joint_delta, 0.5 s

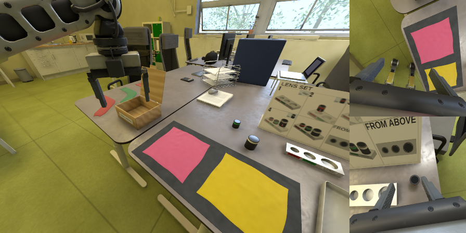R joints 78 110 -109 57 120 -34 -17, 170 -832 94, 37 -42 -83, -74 -67 1, 65. L joints 108 11 -81 72 -76 107 -115, 466 22 337, 0 0 -100, 0 -100 0, 110. Torso joints 338. Base. Camera 124 -25 498, 78 -23 -58, -28 -96 0

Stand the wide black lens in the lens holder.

R587465404406580507429503 B500500500
